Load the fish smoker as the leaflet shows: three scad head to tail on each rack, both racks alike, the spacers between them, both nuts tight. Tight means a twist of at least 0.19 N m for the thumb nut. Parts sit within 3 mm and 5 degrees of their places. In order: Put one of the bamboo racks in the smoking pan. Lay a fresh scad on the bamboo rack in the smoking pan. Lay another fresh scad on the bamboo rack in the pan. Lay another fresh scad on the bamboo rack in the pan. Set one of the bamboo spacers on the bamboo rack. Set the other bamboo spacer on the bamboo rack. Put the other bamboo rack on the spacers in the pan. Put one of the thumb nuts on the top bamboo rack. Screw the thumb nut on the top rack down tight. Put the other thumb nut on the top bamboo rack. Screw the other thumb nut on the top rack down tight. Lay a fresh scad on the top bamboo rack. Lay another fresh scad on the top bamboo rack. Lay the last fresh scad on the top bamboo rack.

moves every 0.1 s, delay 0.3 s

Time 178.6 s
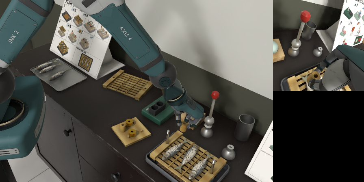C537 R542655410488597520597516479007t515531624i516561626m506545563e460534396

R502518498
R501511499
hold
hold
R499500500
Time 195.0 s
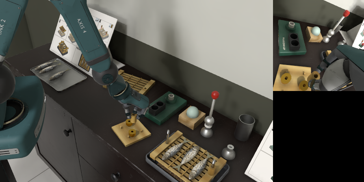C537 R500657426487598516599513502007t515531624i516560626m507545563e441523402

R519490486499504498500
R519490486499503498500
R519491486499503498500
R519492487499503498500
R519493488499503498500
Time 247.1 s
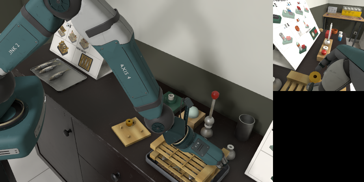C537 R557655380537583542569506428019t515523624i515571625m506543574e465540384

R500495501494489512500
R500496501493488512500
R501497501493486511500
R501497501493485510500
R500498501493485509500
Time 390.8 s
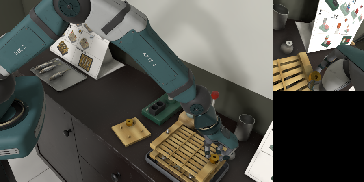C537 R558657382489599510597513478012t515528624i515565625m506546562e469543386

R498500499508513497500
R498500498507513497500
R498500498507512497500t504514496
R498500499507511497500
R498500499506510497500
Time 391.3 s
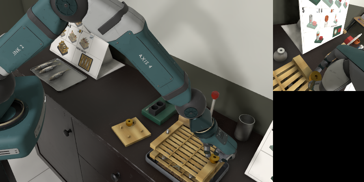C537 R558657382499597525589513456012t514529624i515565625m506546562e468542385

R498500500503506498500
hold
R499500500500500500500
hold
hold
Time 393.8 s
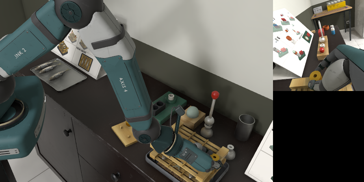C537 R557658381565558550553513416012t515529624i515567625m506546562e471546384

Rt500497500i500503500
Rt500495500i500505500
Rt500492500i500506500m500499505
Rm500499506
Ri500502500
R500499500499499501500i500499500m500500506
R501498500496497507500i500499500m500500505
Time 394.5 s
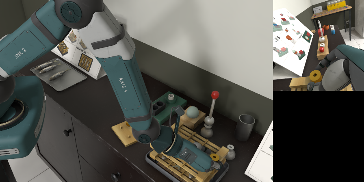C537 R557658382564558550553513416023t515522624i515574626m506544566e471546384

R503497500492493512500m500499505
R503497500490490514500
R503498500489489515500
R503498500488487515500m500500501
R503497501488485515500
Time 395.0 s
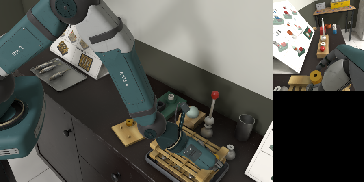C537 R558657382550572548558513420023t515520624i515573626m506543573e468542384

R504497501487483513500
R504497501487481512500
R503498502487479511500
R503499502487478509500
R503499502486477508500
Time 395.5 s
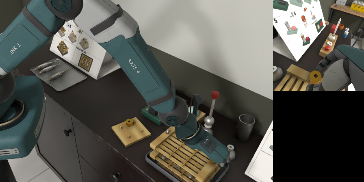C537 R558657382515591538577513437023t515520624i515573626m506543574e467541385

R503499502486476507500
R502499503486475505500
R501499504487475504500
R501499504487475502500
R500500504486474501500
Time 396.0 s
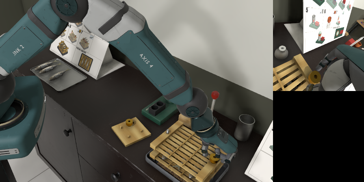C537 R558657382490599513596513474023t515520624i515573626m506543574e469543386

R500501504486474500500
R499501503486475498500
R499501503486476497500
R498500504486477496500
R498500503486478495500
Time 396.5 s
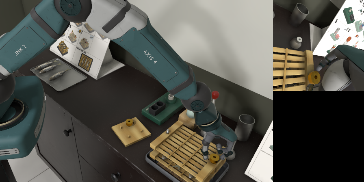C537 R558657382491598481597513519023t515520624i515573626m506543574e469543388

R497501502486479494500
R497501502486481492500
R497501502486482491500
R496502502487484491500
R496503502487486490500
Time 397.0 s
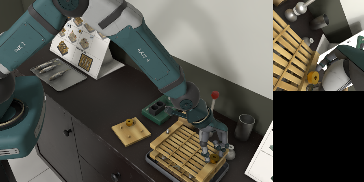C537 R558657383515589456584513554023t515520624i515573626m506543574e468541390

R497502501488487489500
R497502501489490490500
R498501500493494494500
hold
hold
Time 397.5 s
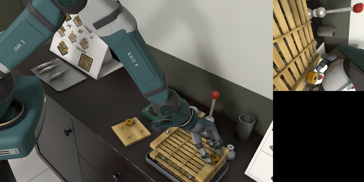C537 R557657383544571444569513571023t515520624i515573626m506543574e467541391

hold
Rt501504500i500494500
hold
Ri500494500
Rt500504501i500495500
hold
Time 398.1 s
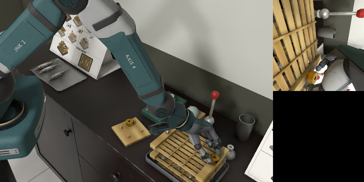C537 R557657383546569444568513572019t515522624i515570626m506543574e467541391

Rt500504500
Ri500496499
Rt500508497i501490497m500500498
Rt501513496i502485495m500500497
Rt501513496m500500497
R500500500502501501500t501514496i502485495m500500497
R501499500504504504500t501514496m500500497
R501499499507506507500m500500497
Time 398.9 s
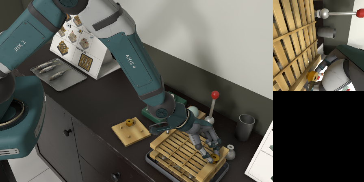C537 R558657383546569444568513572012t515527624i515564625m506544572e467541391

R502499499508508508500m500500497
R502499499509509508500
R502498499509510507500m500500497
R502499499509511507500
R502499498509511507500t502515496i502486496m500500497
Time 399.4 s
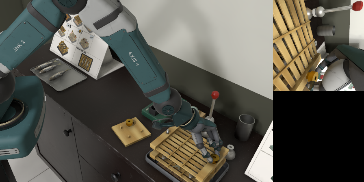C537 R558657383532579448574513566012t515527624i515564625m507544568e467541390

R501499498509511506500
R501499498508511505500
R501499498508511504500m500501499
R501499498507510504500
R501500499505508503500
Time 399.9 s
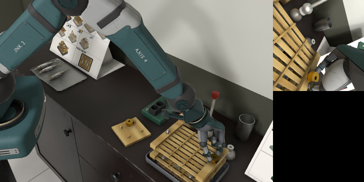C537 R558657383512590458585513551012t514527624i515564625m507544564e468542390

R500500499
Rt504515497
hold
hold
R500500499503504501500
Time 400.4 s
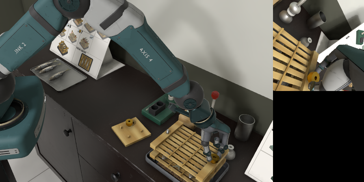C537 R558657383502594465590513541012t513527624i515564625m507545563e468542389

R501500498505509502500t505513496i502486496
R501500498507511503500t505512497i502488497
R501500498507512502500t505511497
R500500498507513502500t504511497
R500500498508514502500
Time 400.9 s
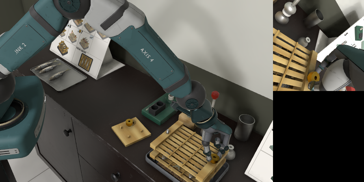C537 R558657383496596472594513532012t514527624i515564625m507545563e469543389

R500500498508514501500i502488497
R500500498508514501500
R500500498507513501500t504512497i501487496
R500500498507513500500i501486496
R500501498506512500500
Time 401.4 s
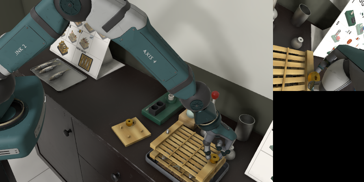C537 R558657383488599488599513509012t514528624i516565626m507545563e470544387

R499501498505510500500i502487496
R499501498503506500500
hold
hold
R499501499502505500500t505513497i502486496
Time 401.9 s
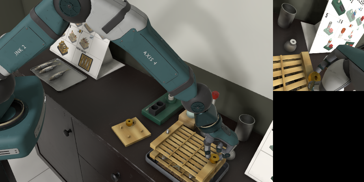C537 R559657382487599501599513491012t514528624i515565625m507545563e470544386

R499501498505509499500i502485496
R499501498506511499500
R498501498507512499500
R498501498507513498500
R498501498507514498500t505511497i502487496
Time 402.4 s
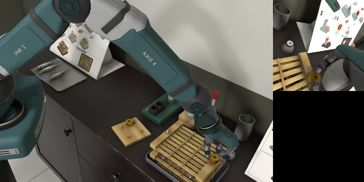C537 R559657382488599508597513481012t514528624i515564625m507545563e469543386

R497501497508514498500t503509498i502489497
R497501496508514497500t502507498i501490497
R497501496507513496500t502506499
R497501496507513496500
R496501497507512497500t502507498i501489497
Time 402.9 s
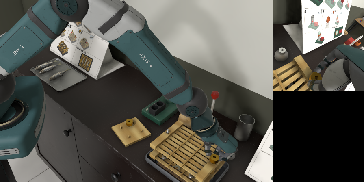C537 R559657382497597524590513458011t516529624i516565626m507545563e468542385

R496501497505509497500t502508498
R497501497503505498500
R498501498t500507498i501488496
R498501499t499507498i501488496
hold
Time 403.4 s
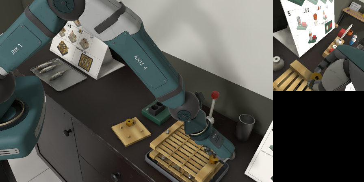C537 R559657382508594534582513444010t518530624i515564625m507545563e467541385

Rt499509498i502487496
Rt500507498i502489497
Rt500502499i501496499
Rt500499500i500501500
Rt500496500i499503500
Rt499495500i499505500
Rt498491501i499508500m500499505
Rt498493501i500509500m500500506
Rt498496501i500505500m500500506
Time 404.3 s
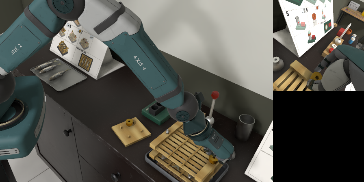C537 R558657382508594534582513444015t518527623i515567625m507545563e467542385

Ri500501500m499500506
Ri500499500m499499505
Rt499500500
Rm500500502
hold
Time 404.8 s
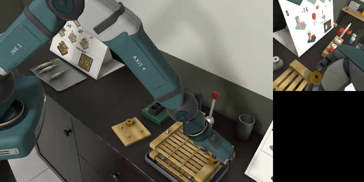C537 R558657382508594534582513444024t516520625i515574625m506544572e467541385

hold
R500500501496494502500
R501500501492487504500
R502500501490484505500
R502500502490482505500
R501500502489481504500
R500500501489480503500
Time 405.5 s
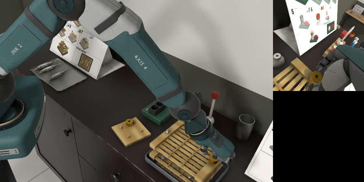C537 R558657382501596527588512454024t515520625i515574625m506543574e468542385

R501499502488479502500
R500500503488478502500
R500500503488478501500
R499500503487477499500
R499500502487477498500
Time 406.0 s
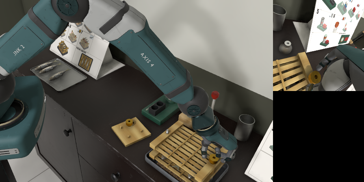C537 R558657382489599503599512488024t515520625i515574625m506543574e469543386

R499500502487478497500
R498501503487479496500
R497501503486479495500
R497501503486480494500
R497502502487482493500
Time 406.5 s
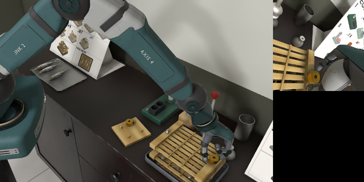C537 R558657382497597474596510528024t515520625i515574625m506543574e468542388

R497502501487484492500
R498502501487485491500
R497502502488487490500
R497502502490490491500
R498501500494494495500
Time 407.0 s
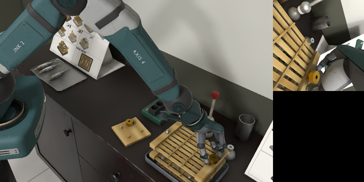C537 R557658382522586453582509557024t515520625i515574625m506543574e467541390

hold
R500500500
R500500500500500500500
Rt500505500i500495500
R500500500
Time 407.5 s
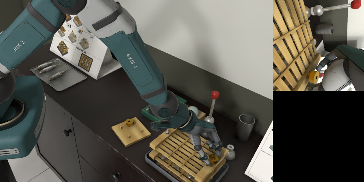C537 R557658382537576447575509566024t515520625i515574625m506543574e467541390

Rt500505500i500495500
Rt500505500i500495500
Rt500504500i500495500
Rt500505500i500495500
Rt500499500
Rt501511497i502489497m500500499
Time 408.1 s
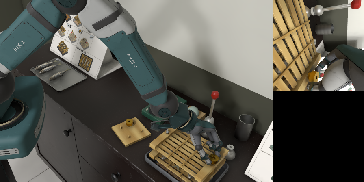C537 R557658382537576447575509566015t515526625i515568626m506543574e467541390

Rt502523492i503478492m500500497
Rt503532487i505470487
Ri505472488m500500497
R501500499502502502500i505471488m500500497
R502500499505505504500m500500497
R502500499507507505500t502527490i505474490m500500497
R502501499507508506500t502530488i503471487m500500497
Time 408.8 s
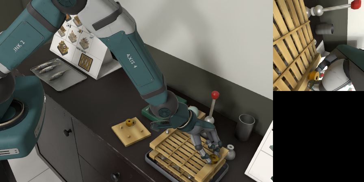C537 R557658382537577447575509565010t516529624i515565625m506544571e467541390

R502501499507508506500m500500497
R502501499507508505500t503530488m500500497
R502500498507508505500i500472488m500500497
R502500498507509505500
R502500498506508504500t506531488m500501498
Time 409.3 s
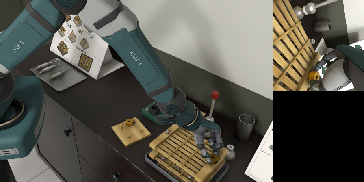C537 R557658382522586454583508556010t515529624i520564625m506544566e467541390

R502500497505507503500
R502500497503505502500
R502500496
hold
hold
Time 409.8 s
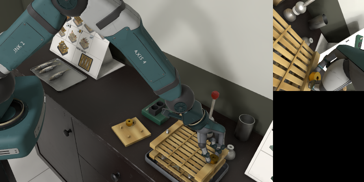C537 R557658383510592462589509545010t514529624i517563625m506545563e468541389

R501500497502504501500
R501501497505507502500t507532487i503474489
R501501496506509503500
R501500496507510503500
R501500495507511502500
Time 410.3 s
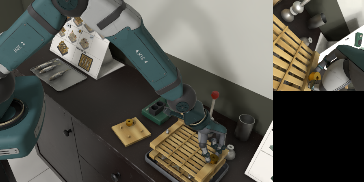C537 R557658383507593465591509541010t514529624i517563625m506545563e468542389

R501500495507511502500
R501501495506510502500
R500501495505508501500
R500501496503505500500
R500501497
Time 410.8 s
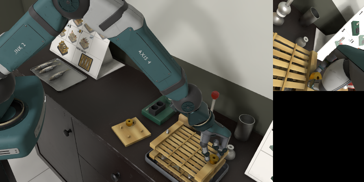C537 R557658383497597476596509525010t517529624i515563625m506545562e469543388

Rt500525490i505474489
Rt496514494
R499498499t492490506i498511504m500499512
R499494499t492492505
R499490499500500499500t493493505
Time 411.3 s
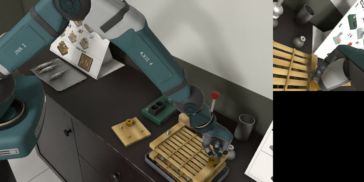C537 R558659382495598480598509519000t523547619i517553622m506545562e469543388

R498488498t494498502
R497488496499499498500t495500500i501496499
R497489494t497511495i503483495m500500498
R497491494499500498500t501522489i505473489m500500497
R499494496t503525487i505473487m500500497
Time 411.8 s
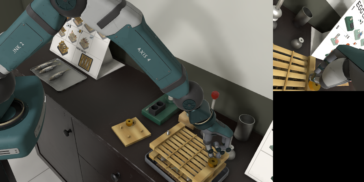C537 R557654382497598480598507519000t520543624i515564626m506543574e466540388

Rt499497502i500500502m500500502
Rt499497502
Ri500499501
Ri500496500
Rt499495502i500501501m500500504
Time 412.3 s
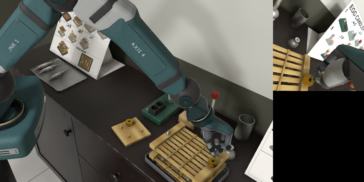C537 R556651380499598479598505520000t516545623i516556625m506543573e464538387

Rt499480503i499519503m499502520
Rt500466503i504537502m498523542
Rt501460499i506544497m500555545
Rt501463496i505529497m501553530
Ri505518496m502537510
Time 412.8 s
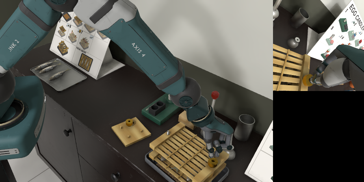C537 R556651380499598479598505520007t515532627i515565628m506543587e464538387

Rt500486497m501517500
Rm500510500
hold
Rt500507501i501493501m500493500
Rt500513501i500486501m500489500
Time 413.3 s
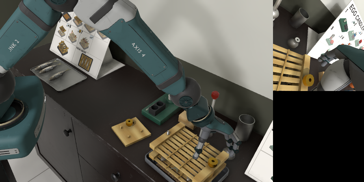C537 R556651380499598479598505520096t515489623i523605625m506601626e464538387

Rt500515501i500487501m500489500
Rt500513500i500489500m500489500
Rt499512500i500490500m500489500
Rt499513500i500490500m500488500
Rt500512500i500490500m500488500
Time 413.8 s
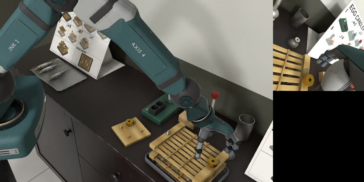C537 R556651380499598479598505520076t516502624i523592626m506594626e464538387

Rt500504500i500496500m500495500
Rt500502500i500495500m500494500
Rt500499500i500499500m500499500
Rt501507499i500495499m500495499
Rt500502500i500498500m500498500
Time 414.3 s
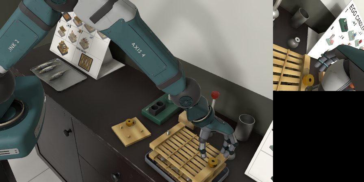C537 R556651380499598479598505520047t515516624i524578626m506578626e464538387

Rt500508499i500495499m500494499
Rt500499500i501500500m501500500
Rm500501500
Ri500502500
Rm500501500
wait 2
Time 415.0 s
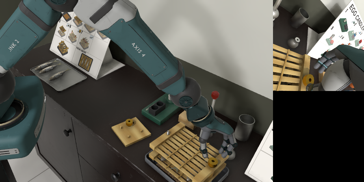C537 R556651380499598479598505520042t515519624i524575625m506575625e464538387

R500504498t500503500i500499500m500499500
R500508496t500512499i500495500m500494499
R500510496500501500500t500505500i500498500m500498500
R499510497t501514497i499493499m500493498
R499509498t500495501i500501501m500501501
R499509499i500501501
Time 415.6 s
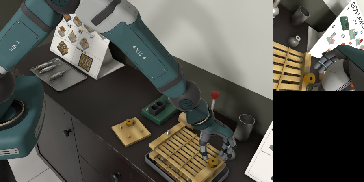C537 R556654379499598479598505519031t515526624i524572625m506571625e466540387

R500506500t499490502
Ri500501500
Rt500498500
hold
Rt500501500
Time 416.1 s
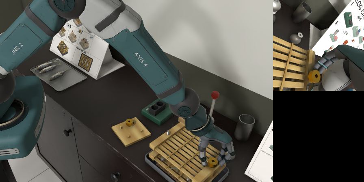C537 R556658378499598478598505519037t515521625i524573626m506572626e467541386

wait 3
Rt500506500i500494500m500494500
hold
Rt500506500i500494500m500494500
Rt500505500i500493500m500494500
Rt500505500i500494500m500494500
Rt500501499i500498499m500498499
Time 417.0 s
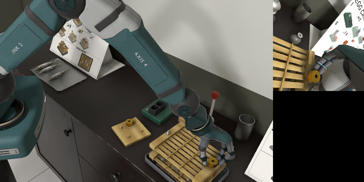C537 R556658378499598478598505519027t515526625i523568626m506567626e467541386

R499500500t501512496i499494498m500494497
Rt502524492i498489496m499489495
Rt503531488i498484495m499485493
Ri498484494m499485493
Ri498483494m500485493
hold
Rt502529488
